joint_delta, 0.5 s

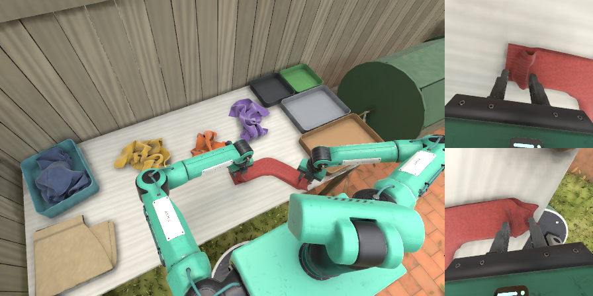R joints 64 82 -97 137 -117 71 -64, 332 -358 43, 0 0 -100, -84 -54 0, 33. L joints 77 7 -99 93 -103 80 -93, 492 -85 47, 0 0 -100, -3 -100 0, 36. Torso joints 654. Base. Camera 87 221 1067, 47 -25 -85, -44 -90 2

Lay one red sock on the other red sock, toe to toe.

R538526545532568551484500 L563510551549564558522500 B500500500
